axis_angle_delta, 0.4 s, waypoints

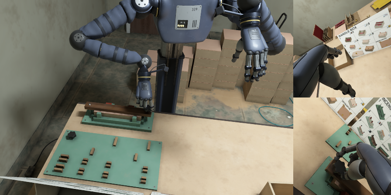R 358 -221 108, 1 0 -100, 100 -9 1, 10, tips -4 30 124, 34 63 126, 6 45 69, -10 42 62, -22 41 56. L 576 62 463, 0 0 -100, -100 0 0, 96, tips 15 12 123, 21 -106 124, 4 -106 125, -13 -107 122, -28 -104 102. Base. Camera 1207 -367 902, -75 13 -65, 14 99 3

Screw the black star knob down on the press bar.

right position: 0.0 0.0 0.0; gripper: 0.0; thumb: 1.1 0.6 -0.1; index: -0.9 -0.8 -0.3; middle: 0.0 0.0 -0.1; ring: 0.0 0.0 -0.1; little: 0.0 0.0 0.0
left position: 0.0 0.0 0.0
base: 0.0 0.0 0.0
